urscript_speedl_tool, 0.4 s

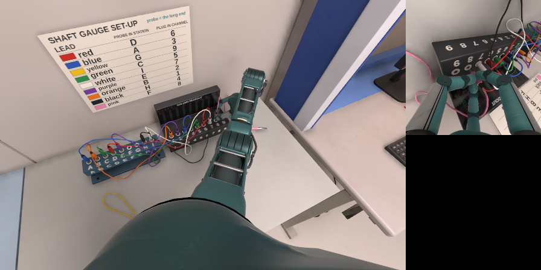R 68 631 532, -65 75 14, -75 -66 0, 3, tips 0 -3 146, 11 7 152, -12 7 152. Base. Camera 1587, 0 83 56, 100 0 0

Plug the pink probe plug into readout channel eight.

speedl(in_tool([0.003, -0.012, 0.014, 0.00, 0.00, 0.00]), a=5)
rq_move(254)
set_thumb([0.000, 0.000, 0.000])
set_index([0.000, 0.000, 0.000])
set_middle([0.000, 0.000, 0.000])
set_base([0.000, 0.000, 0.000])
